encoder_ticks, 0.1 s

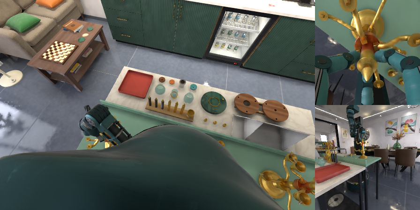R joints -64 6 119 24 -92 149, 198 345 1035, 0 0 -100, 22 -98 0, 27, tips 0 -22 152, 19 11 152, -18 10 152. Torso joints 844. Base. Camera 91 18 1719, 44 13 -89, 28 -96 0
1320,2122,3398,2320,1001,3748,27,0,-22,152,19,11,152,-18,10,152,844,0,0,2048

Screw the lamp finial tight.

1283,2104,3424,2206,1047,3892,12,0,-11,148,4,2,145,-4,2,145,844,0,0,2048
